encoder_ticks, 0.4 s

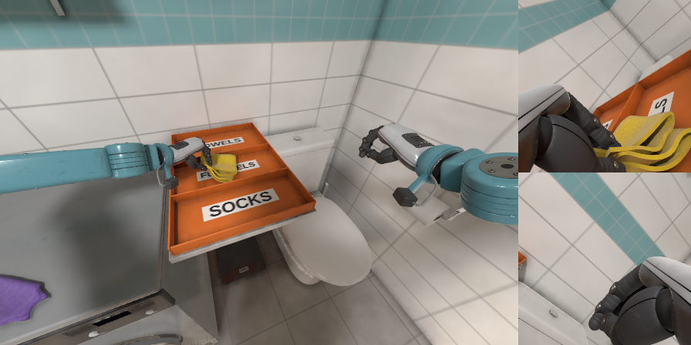R joints 152 53 -145 130 5 -43 115, 593 -189 160, 61 19 -77, 74 22 64, 0, tips 13 57 115, 21 44 119, 3 56 123. L joints 114 67 -111 115 28 -27 69, 619 241 64, 44 -18 -88, -81 33 -48, 5, tips 13 -29 125, 21 -48 125, 7 -51 127. Torso joints 186. Base. Head 9 40. Camera 207 13 397, 76 11 -65, 15 -99 0
3782,2646,398,3532,2101,1558,3361,0,13,57,115,21,44,119,3,56,123,3345,2807,783,3359,2367,1741,2829,5,13,-29,125,21,-48,125,7,-51,127,186,0,0,2048,2145,2505

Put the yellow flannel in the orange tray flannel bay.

3781,2645,398,3532,2101,1557,3361,20,14,29,124,22,64,126,3,64,125,3166,2877,908,3406,2076,1766,3013,0,19,-70,108,18,-25,113,5,-37,118,186,0,0,2048,2144,2505
